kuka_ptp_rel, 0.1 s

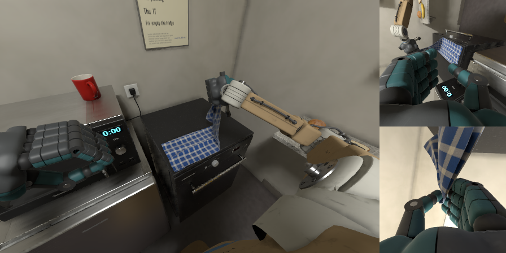R joints 11 65 127 11 -79 -41, 581 -510 299, 83 -46 -31, 41 89 -20, 0, tips 0 -13 180, 43 7 184, 14 7 184, -14 7 184, -43 7 184. L joints 32 34 133 94 -90 -12, 391 48 310, 8 -85 -52, -10 51 -86, 26, tips 0 27 180, 43 -24 183, 14 -24 183, -14 -24 183, -43 -24 183. Torso joints 516. Head -31 39. Camera 97 -47 575, 66 -40 -63, -52 -85 0

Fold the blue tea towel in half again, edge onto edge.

R: PTP_REL {A1 -0.31, A2 -1.57, A3 1.10, A4 0.73, A5 0.71, A6 -4.25}
L: PTP_REL {A1 0.02, A2 -0.05, A3 -0.02, A4 -0.03, A5 -0.04, A6 0.00}
L: GRIP(26.4)
